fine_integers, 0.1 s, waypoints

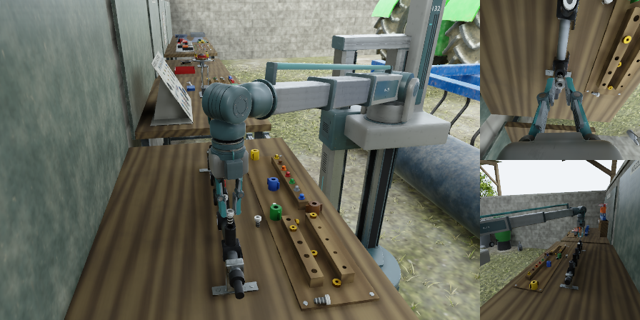R 625 -707 175, 0 0 -100, -14 99 0, 17. Camera 1237 -783 568, -90 15 -41, 16 99 -1
62482,-70717,17514,-2233,31311,-19,1746

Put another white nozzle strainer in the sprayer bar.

62421,-70778,17215,-2431,31309,-62,1372
